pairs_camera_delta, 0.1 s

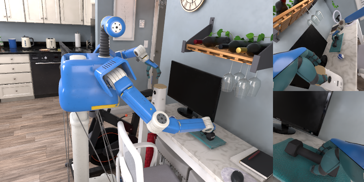R 469 286 1365, -12 67 73, 88 -27 39, 43, tips 15 18 124, 21 76 126, 4 76 125. L 128 -108 1543, 2 94 33, -98 -4 18, 46, tips 15 -16 124, 21 -77 125, 4 -77 125. Base. Camera 1654, 6 -94 -35

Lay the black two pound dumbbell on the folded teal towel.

R: position x=+0 y=+0 z=+0 grip=+8 thumb thumb_x=+0 thumb_y=-5 thumb_z=+0 index index_x=+0 index_y=+5 index_z=+0 middle middle_x=+0 middle_y=+4 middle_z=+0 | L: position x=+0 y=+0 z=+0 grip=+1 thumb thumb_x=+0 thumb_y=+0 thumb_z=+0
